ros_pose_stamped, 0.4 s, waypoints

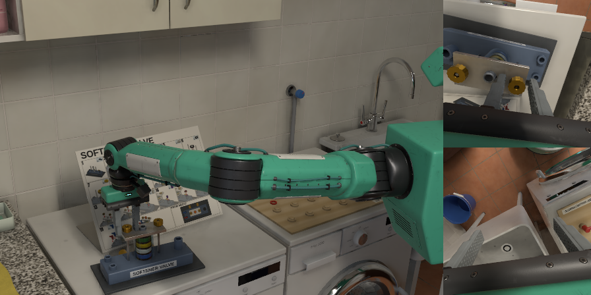R 460 -332 216, 0 0 -100, 0 100 0, 110. L 254 808 144, 1 -1 -100, -25 97 -1, 36. Base. Camera -1030 911 869, 90 -25 -37, -26 -97 2
right_pose: {position: {x: 0.4603, y: -0.3319, z: 0.2161}, orientation: {x: 0.000, y: -1.000, z: 0.000, w: 0.001}}
right_gripper: {position: 0.1100}
left_pose: {position: {x: 0.2538, y: 0.8077, z: 0.1444}, orientation: {x: -0.127, y: 0.992, z: -0.004, w: 0.006}}
left_gripper: {position: 0.0358}
base: {forward: 0.0000, left: 0.0000, turn_left: 0.000}

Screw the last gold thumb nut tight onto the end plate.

right_pose: {position: {x: 0.4605, y: -0.3324, z: 0.2158}, orientation: {x: 0.000, y: -1.000, z: 0.000, w: 0.001}}
left_pose: {position: {x: 0.2533, y: 0.8079, z: 0.1438}, orientation: {x: -0.124, y: 0.992, z: -0.005, w: 0.006}}
left_gripper: {position: 0.0118}
base: {forward: 0.0002, left: -0.0003, turn_left: 0.000}
